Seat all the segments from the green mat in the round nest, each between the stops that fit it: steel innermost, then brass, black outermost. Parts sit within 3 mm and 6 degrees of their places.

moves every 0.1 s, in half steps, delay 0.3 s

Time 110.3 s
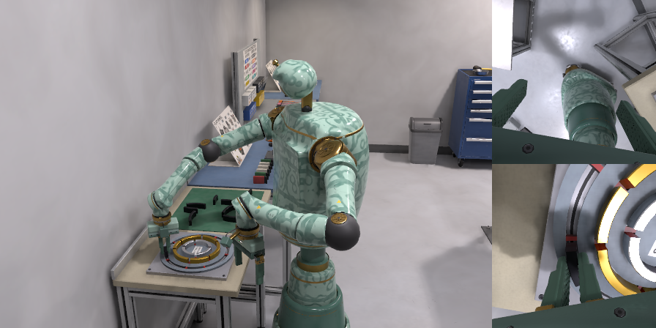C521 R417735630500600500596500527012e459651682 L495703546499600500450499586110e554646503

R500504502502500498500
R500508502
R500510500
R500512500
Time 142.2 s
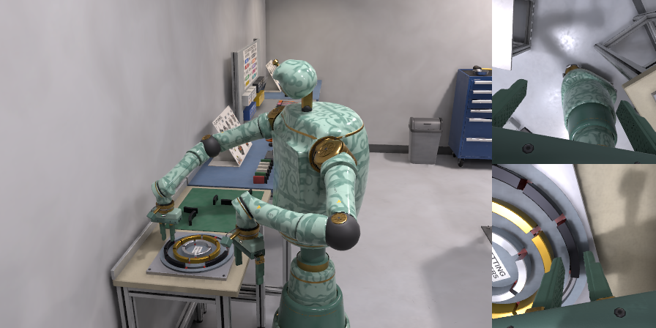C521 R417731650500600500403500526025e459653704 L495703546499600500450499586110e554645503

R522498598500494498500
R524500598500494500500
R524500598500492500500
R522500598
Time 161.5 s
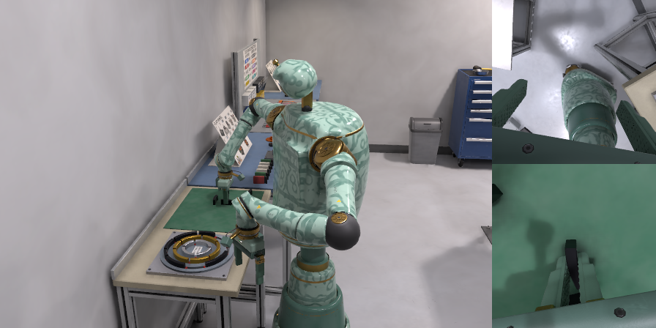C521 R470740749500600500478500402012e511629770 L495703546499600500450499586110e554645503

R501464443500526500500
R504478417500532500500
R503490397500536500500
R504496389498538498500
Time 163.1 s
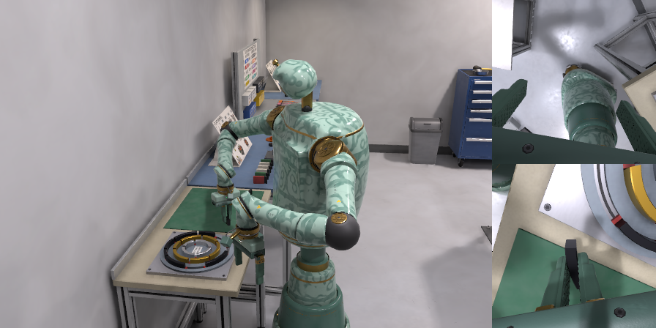C521 R474727675500600500411500455012e478651747 L495703546499600500450500586110e553645503

R505498395500538500500
R505498411500538500500
R504506437498532500500
R503516459498522500500
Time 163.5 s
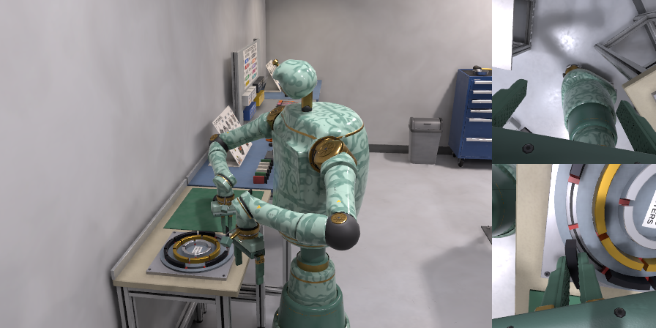C521 R475727650500600500402500481012e467659724 L495703546499600500450500586110e553645503

R502528480498512500500
R501536494
R500528500
R500512502
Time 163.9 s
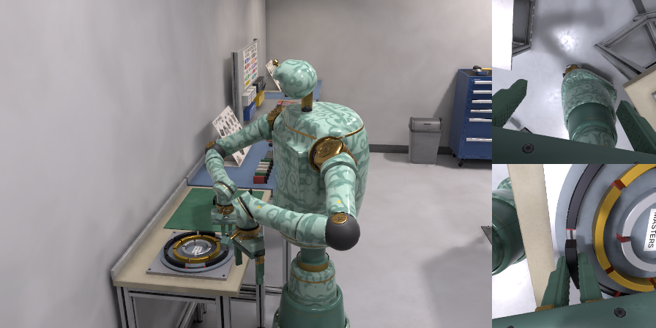C521 R476730638500600500400500501012e463662709 L495703546499600500450499586110e553645503

hold
hold
R500500502
R500504502502500500500
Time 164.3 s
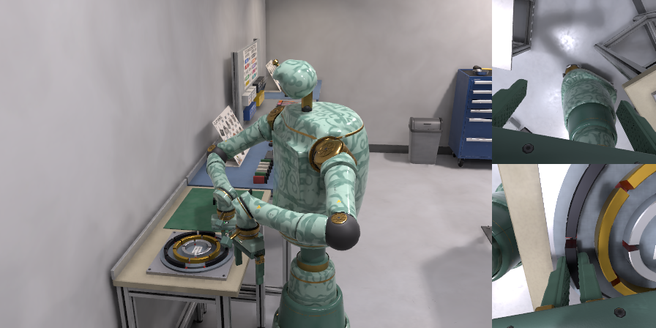C521 R476735638500600500400500502012e465665708 L495703546499600500450499586110e554645503

R502508500
R502510500
R500512500
R500512502
hold
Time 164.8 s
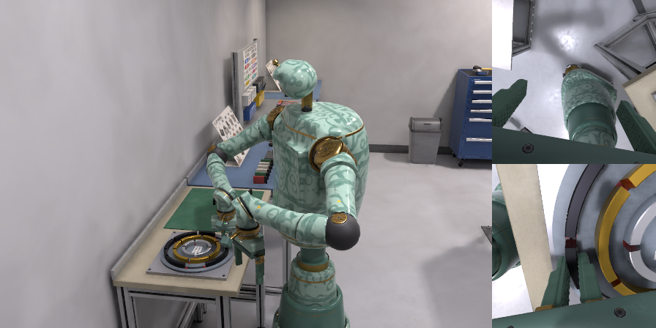C521 R476736638500600501400500502012e465665708 L495703546499600500450499586110e554645503

hold
hold
R500500500500500500513
hold
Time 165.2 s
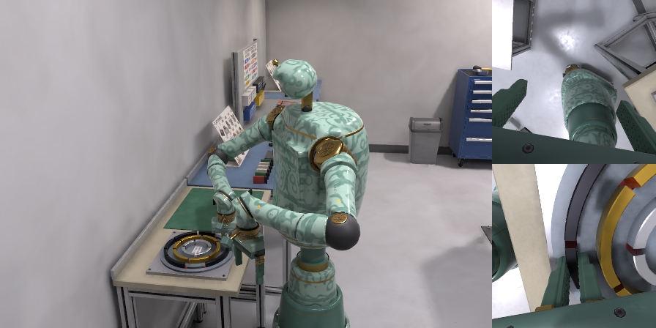C521 R476738638500600501400500502012e466667707 L495703546499600500450499586110e554645503

hold
R502500500
R502488500
R502470500
R500454500
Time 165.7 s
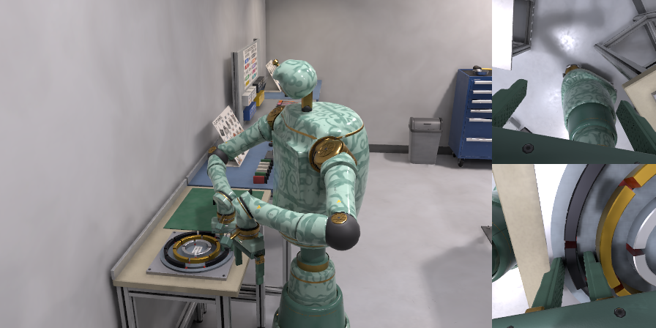C521 R476738638500600501400500502025e466667707 L495703546499600500450499586110e554645503

R500450500
R500460500
hold
hold
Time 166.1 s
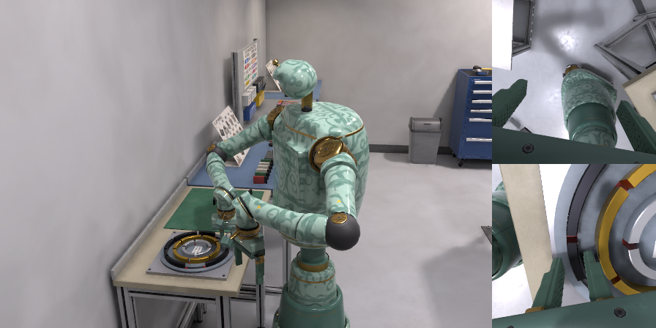C521 R476733638500600500400500502025e464664708 L495703546499600500450499586110e554645503

hold
hold
hold
B503501500
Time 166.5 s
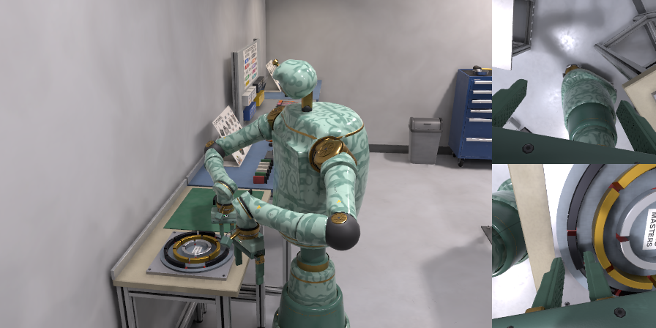C521 R476728638500600501400500502025e463661708 L495703546499600500450499586110e554645503

B507502500
B509503500
R498500500 L498500498
hold
hold
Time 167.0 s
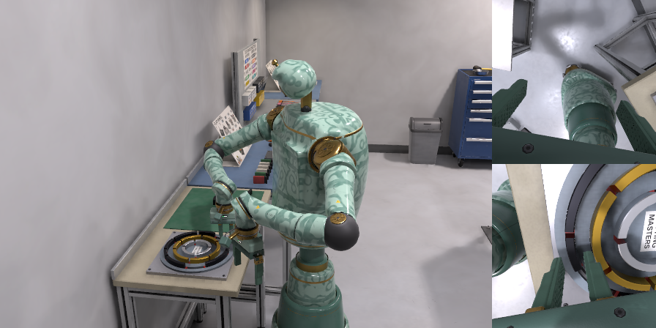C521 R474728637500600501400500502025e461661707 L493703545499600500450499586110e552645502

hold
hold
hold
hold
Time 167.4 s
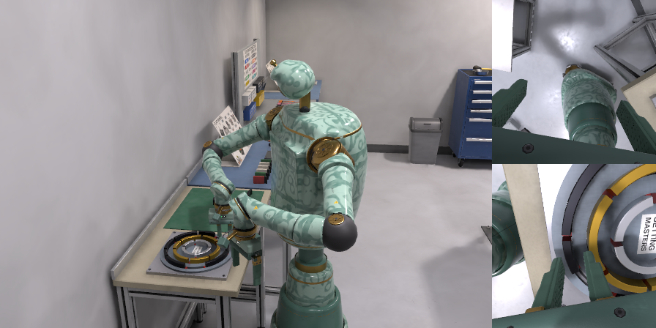C521 R474728636500600501400500502025e460661706 L493702544499600500450499586110e551645501

hold
R500500520500518500500
R499500542500538500500
R498500569500552500500
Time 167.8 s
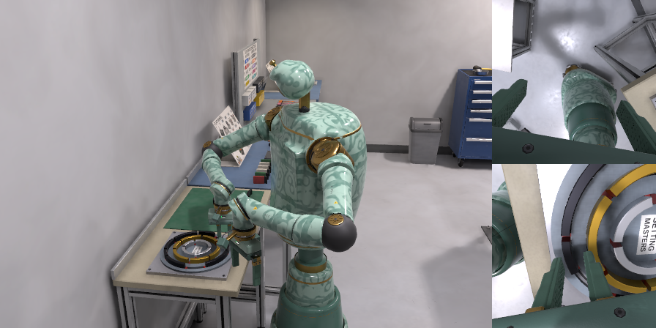C521 R473728636500600501400500502025e460661706 L493703544499600500450499586110e551645501

R501502587500560500500
R502502597500562500500
R504502598500564500500
R504502596500564500500
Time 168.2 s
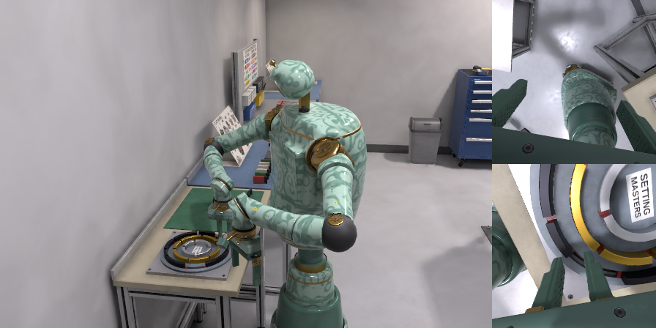C521 R473728649500600501407500536025e463659719 L492703544499600500450499586110e551645501

R506502594500564500500
R508500594500562500500
R510500596500562500500
R510502596500562500500
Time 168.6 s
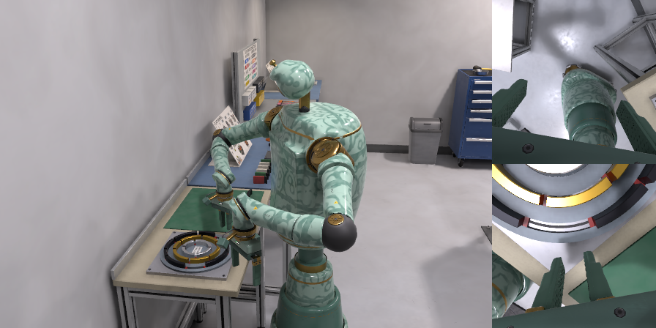C521 R474728667500600500429500570025e470656735 L492703544499600500450499586110e551645501

R512502595500564500500
R514502593500564500500
R516502593500562500500
R518502593500562500500
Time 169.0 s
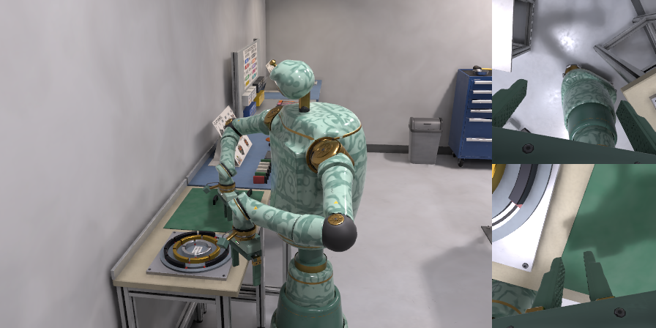C521 R475729687500600500468500595025e483649752 L493703544499600500450499586110e551645501

R518500593500564500500
R520500592500564500500
R521500592500562500500
R522502594500562500500
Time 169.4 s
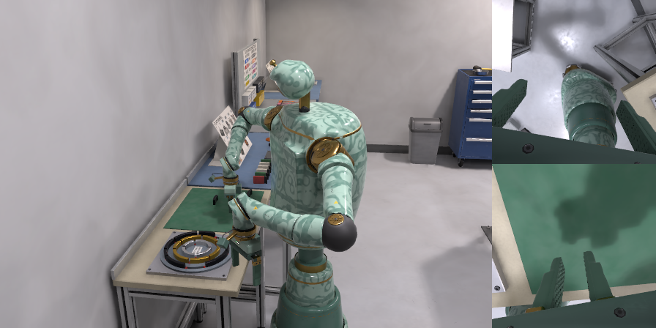C521 R478729706500600500514500599025e498638764 L493703544499600500450499586110e551645501

R524502594500564500500
R525502592500564500500
R527500591500564500500e553458506
R529500591500562500500e549464502
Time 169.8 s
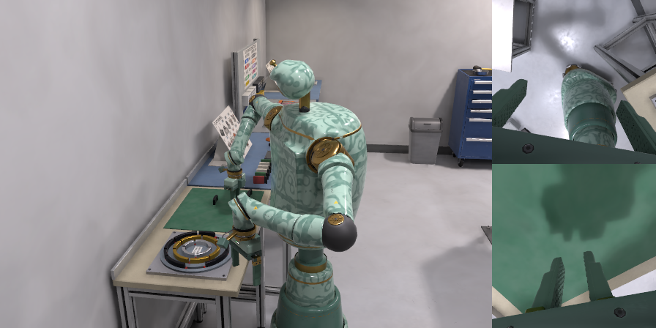C521 R483729728500600500562500579025e514623770 L493703544499600500450499586110e551645501

R529500591500562500500e540468499
R531502591500564500500e534472498
R533502589500564500500e532476498
R530500579500562500500
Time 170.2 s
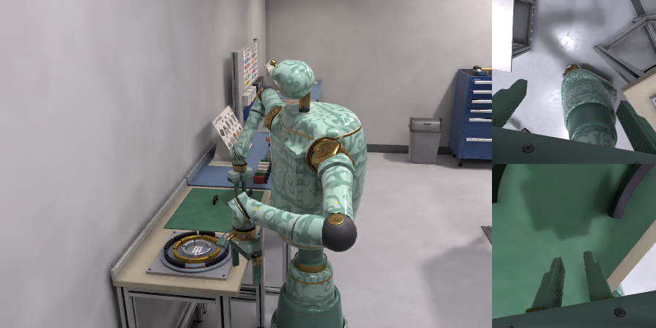C521 R489730747500600500590500543025e524615770 L493703544499600500450499586110e551645501

R526500565500560500500
R520500548500548500500
R514500529500534500500
R506500513500518500500
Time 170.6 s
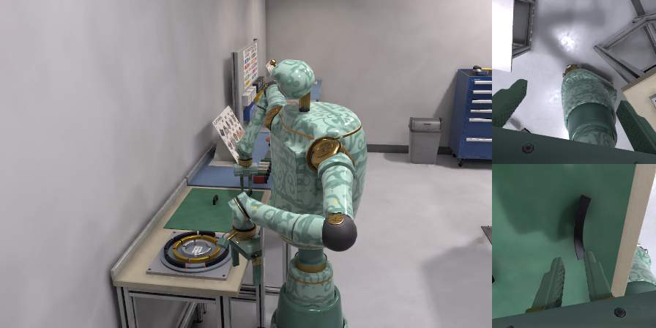C521 R495730764500600500600500498025e529611770 L493703544499600500450499586110e551645501

hold
hold
hold
hold
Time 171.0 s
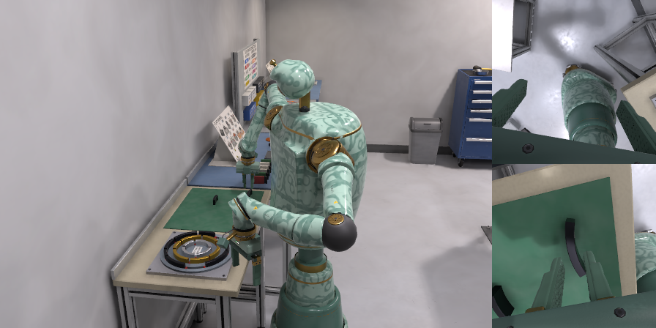C521 R497730768500600500598500482025e529610770 L493703544499600500450499586110e551645501

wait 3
R500520502500502500500
R499540504
R499544504
R500538502
R502526500
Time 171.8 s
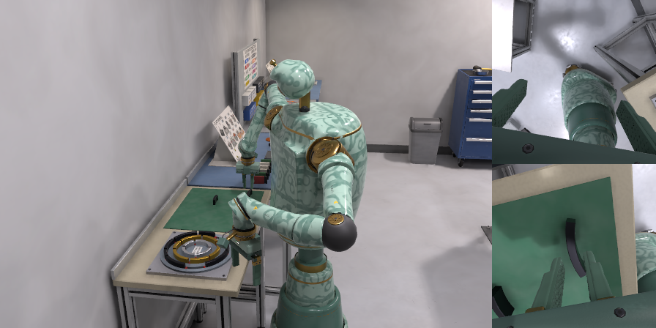C521 R497732768500600500598500481025e529611770 L493703544499600500450499586110e551645501

R500514500502500500475
hold
R500500500
hold
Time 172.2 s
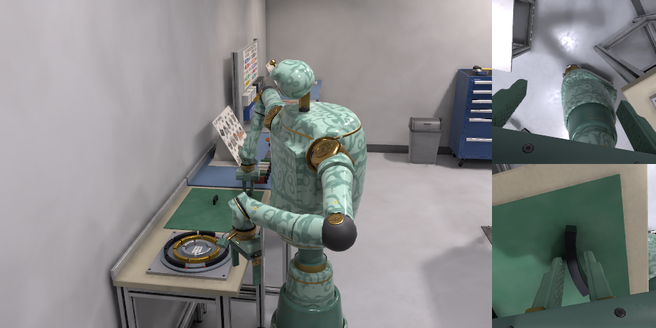C521 R497740768500600499598500481025e523617771 L493703544499600500450499586110e551645501

R502496500
R502472500e524482499
R500446498500498500500e540466497
R497440490500486500500
R493450479500470500500
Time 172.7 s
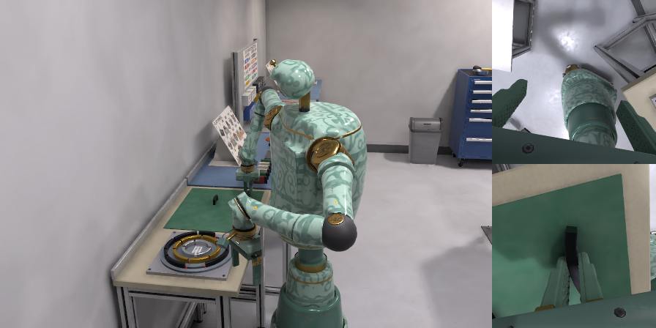C521 R497740768500600500598500481012e523617771 L493703544499600500450499586110e551645501

R487468463500454500500
R482482452498442500500
R479492442500438500500
R478496436500436500500e484516502
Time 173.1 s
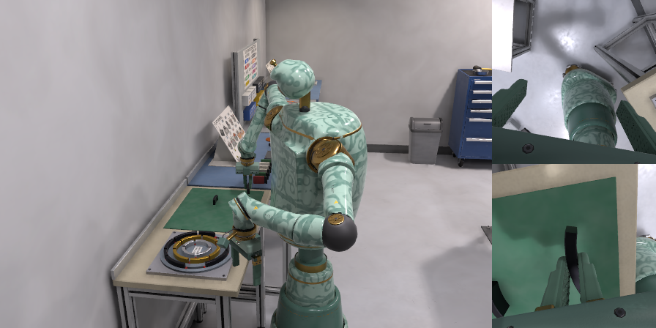C521 R496730767500600501600500492012e530610770 L493703544499600500450499586110e551645501

R478498434500438500500e480520502
R478498434500438500500e478522503
R480498434500438500500e474526501
R480498434500438500500
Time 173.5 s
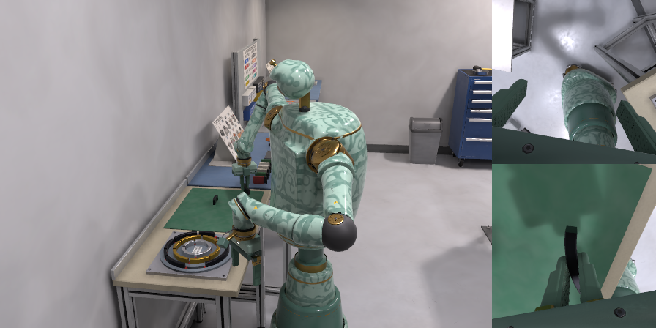C521 R492727755500600500594500535012e528611770 L493703544499600500450499586110e551645501

R482498434500438498500
R482498434500438500500
R482500434498438500500
R482500434500438500500
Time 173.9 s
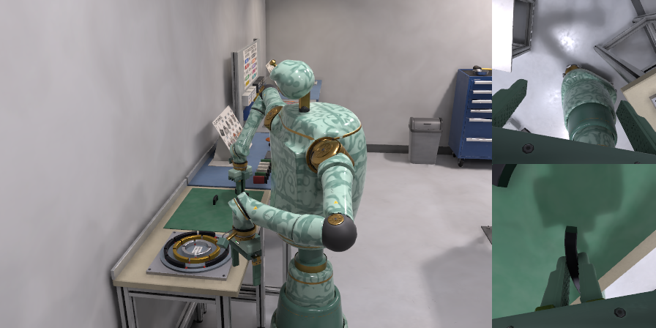C521 R487727741500600500569500573012e522616770 L493703544499600500450499586110e551645501

R484498434500438500500
R482498434500436500500
R484498433500436500500
R484498434500438500500
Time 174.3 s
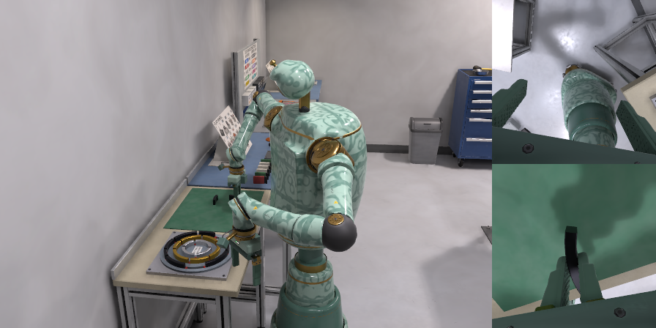C521 R484727727500600500529500596012e514622770 L493703544499600500450499586110e551645501

R485498431500438500500
R485498431500438500500
R486498433500438500500
R486498433500438500500
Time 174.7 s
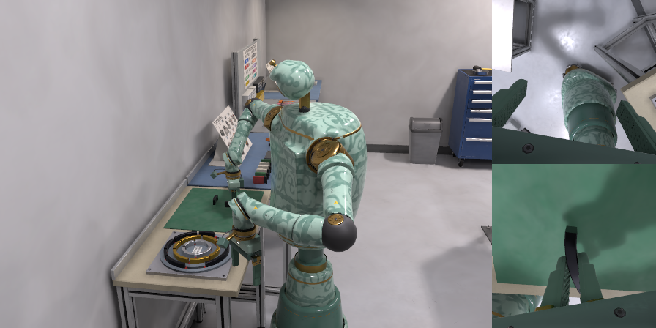C521 R480727714500600500483500599012e506631768 L493703544499600500450499586110e551645501

R486498433500438500500e445538464
R488498433500438500500
R488498433500438500500
R490498433500438500500
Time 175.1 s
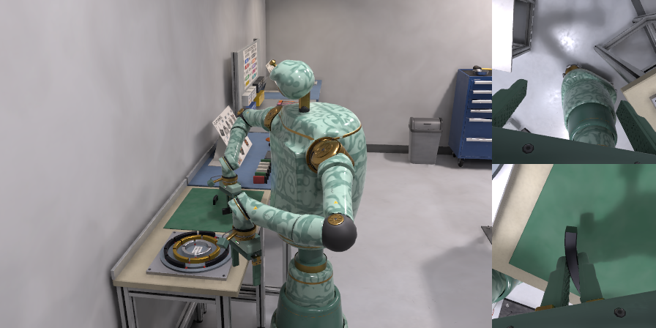C521 R477727699500600500441500581012e496641762 L493703544499600500450499586110e551645501

R489498431500438500500
R489498431500438502500
R492498433500438500500
R490498433500438500500
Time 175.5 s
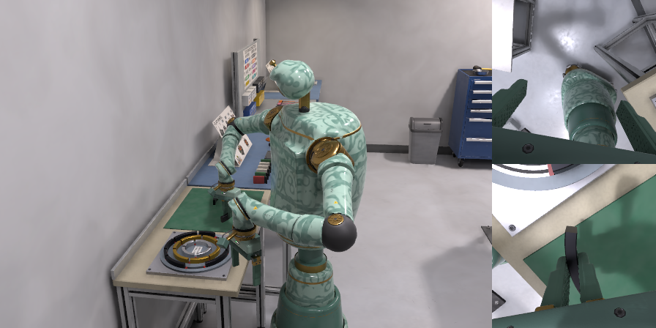C521 R474727683500600500409500541012e482651750 L493703544499600500450500586110e551645501

R492498433500438500500
R492498433498438500500
R495498440498438500500
R496500450500440502500
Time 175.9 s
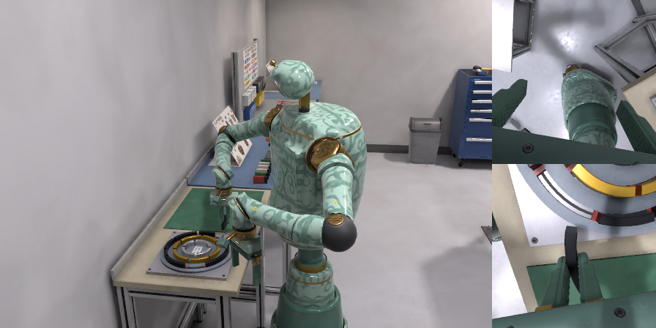C521 R472727671500600501400500502012e475655741 L492703544499600500450500586110e551645501

R498508464500450502500
R497518478500466500500
R499530490498482500500
R500534498
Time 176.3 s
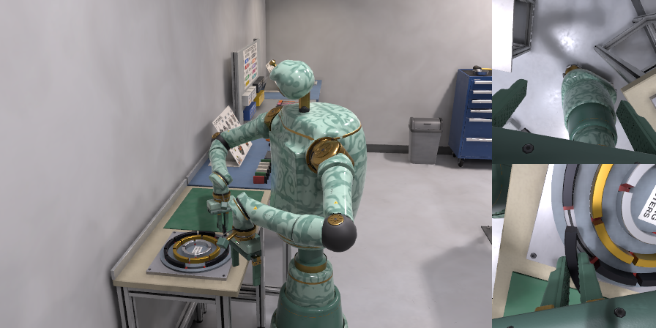C521 R471728658500600500409500458012e468659729 L492703544499600500450499586110e551645501

R502522500500500500500
R502508500
hold
R500498502
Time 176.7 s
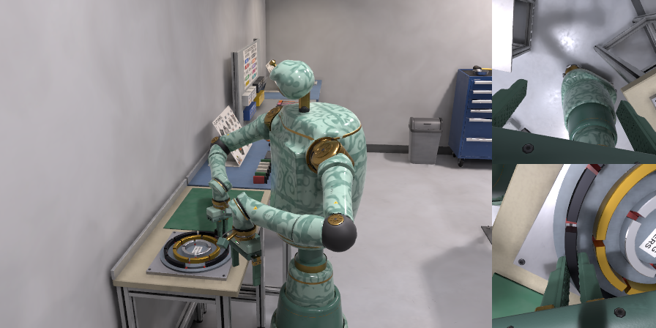C521 R470734655500600500418500443012e468663726 L492703544499600500450499586110e551645501

hold
hold
hold
R500496502
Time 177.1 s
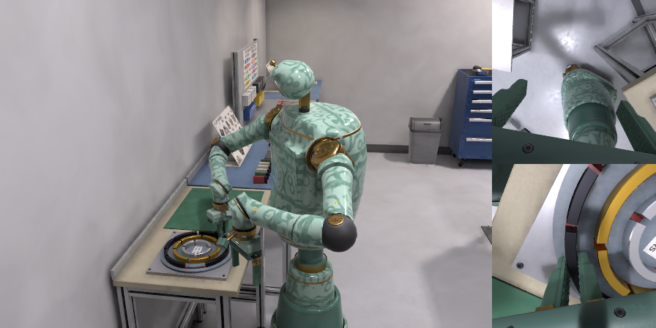C521 R470735655500600500417500444012e468663726 L492703544499600500450499586110e551645501

hold
hold
hold
R502502500
R502506500
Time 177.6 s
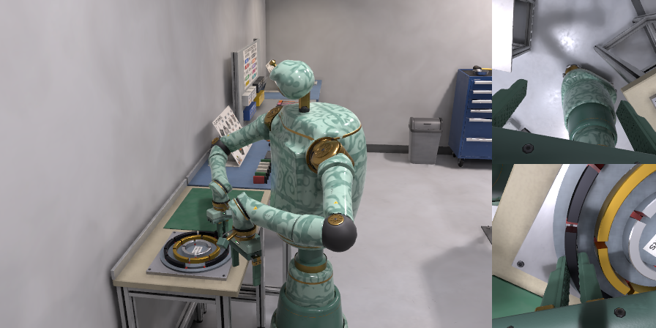C521 R470734656500600500417500444012e468663726 L493703544499600500450499586110e551645501

R502508502502498498500
R500510502
R500510500500500500500
R502510500
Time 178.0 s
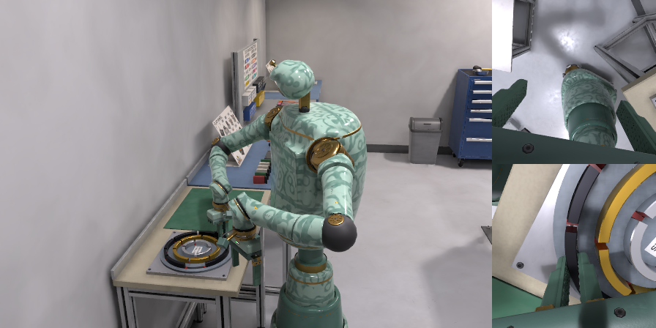C521 R470735655500600500417500444012e468663726 L493703544499600500450499586110e551645501

R502506500
hold
hold
R500500502500500500513
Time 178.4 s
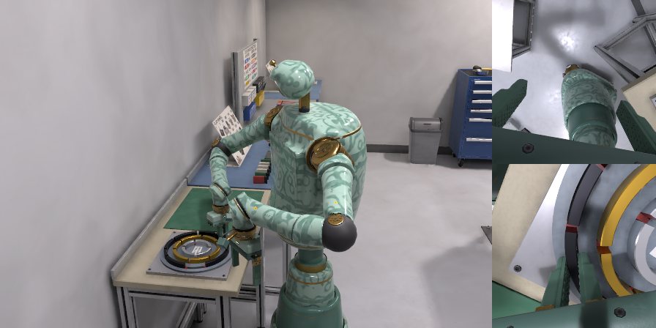C521 R471738656501600501418501443012e469664725 L492703544499600500450499586110e551645501

hold
hold
R500500500
R500490500
R500470500
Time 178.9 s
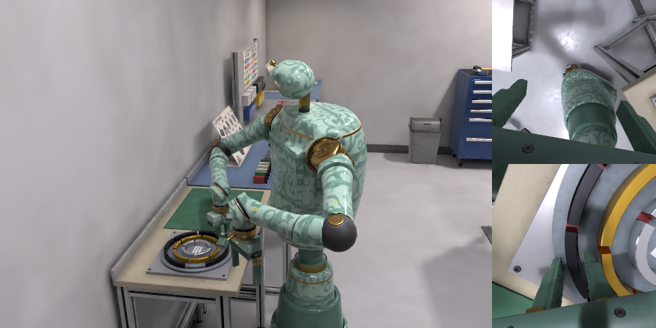C521 R471738656501600500418501443025e469664726 L493703544499600500450499586110e551645501

R499460508500502500500
R499464522500506500500
R495476545500512500500
R491488570500518500500
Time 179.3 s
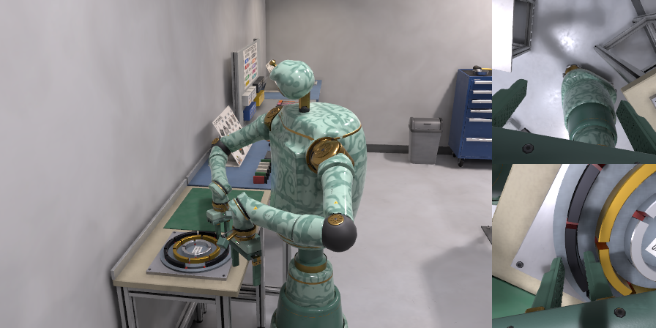C521 R470734656501600500418501443025e468663726 L493703544499600500450499586110e551645501

R487496588500522500500
R488498598500522500500
R487500604500520500500
R485500605500520500500
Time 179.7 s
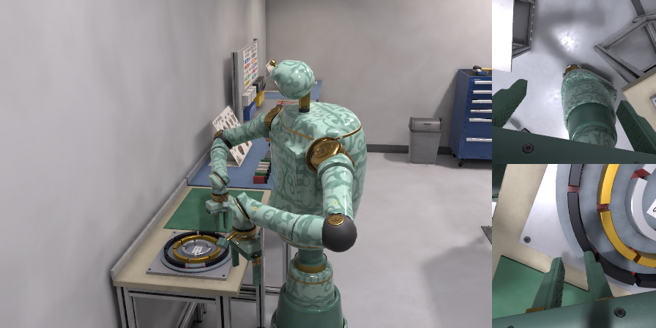C521 R469730667500600500412500452025e471658735 L492703544499600500450499586110e551645501

R485500605500520500500
R485498605500520500500
R487498606502520500500
R487500604502522500500
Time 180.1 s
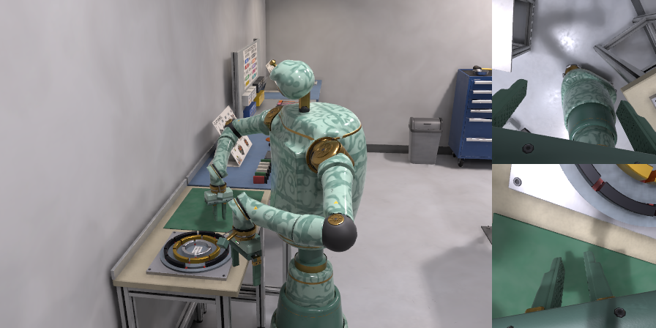C521 R466730688500600500406500466025e483650752 L493703544499600500450499586110e551645501

R485500605500522500500
R485500605500520500500
R485498607500520502500
R487498604500522502500
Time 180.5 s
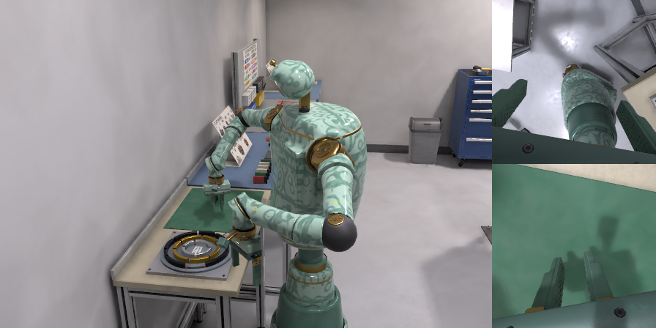C521 R463730710501600500402501481025e495640762 L493703544499600500450499586110e551645501

R487498604500522500500
R485500605500520500500
R486500598500520500500
R488500586500520500500
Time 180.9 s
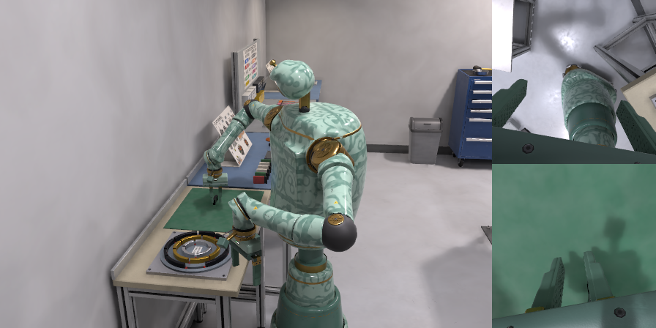C521 R459730732500600500400500496025e504631767 L493703544499600500450499586110e551645501

R492500565500518500500
R494500545502514502500
R497500525502510502500
R499500510
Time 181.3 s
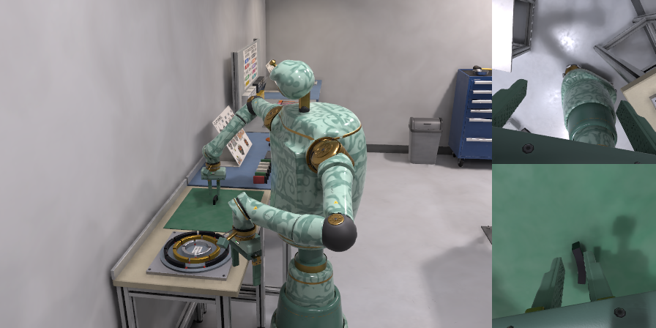C521 R456730752500600499401500511025e508628769 L493703544499600500450499586110e551645501

hold
hold
hold
hold
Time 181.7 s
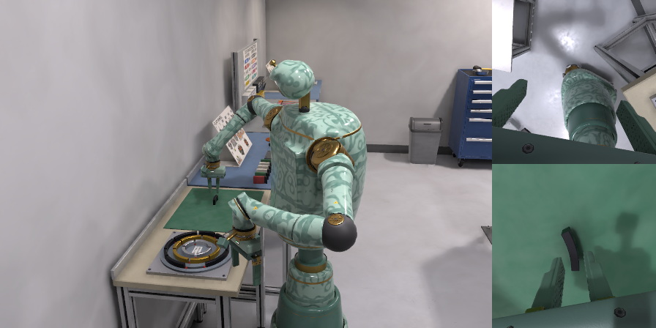C521 R456730757500600500401500516025e509627769 L493703544499600500450499586110e551645501

hold
hold
R500500498
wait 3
R504520500500498498500
R504542498
R502548498
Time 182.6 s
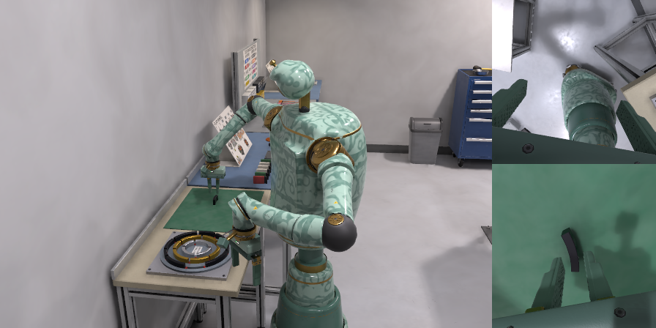C521 R455730756500600500401500516025e509627769 L493703544499600500450499586110e551645501

R500538500
R502526500
R500514500
hold
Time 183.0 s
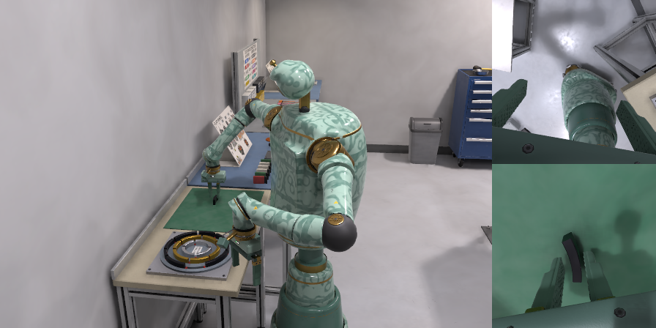C521 R456737756501600500401501516025e506631768 L492703544499600500450499586110e551645501

R500500500
R500498500500500502475
hold
hold
